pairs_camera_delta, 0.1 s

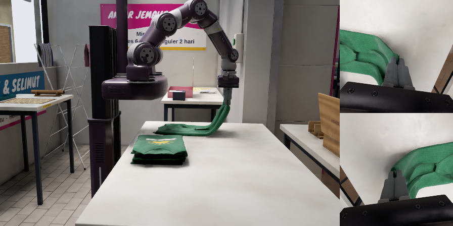R 278 -51 1539, -1 98 18, -99 -4 12, 4. L 299 -78 1687, 0 98 19, 99 3 -14, 5. Base. Camera 400, 1 -98 -18

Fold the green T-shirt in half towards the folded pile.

R: position x=-3 y=-2 z=+0 rotation rx=+0.0 ry=-0.1 rz=+0.3 grip=+2 | L: position x=-2 y=-2 z=+0 rotation rx=+0.0 ry=+0.0 rz=+0.2 grip=-5 | base forward=+0 left=+0 turn_left=+0.0
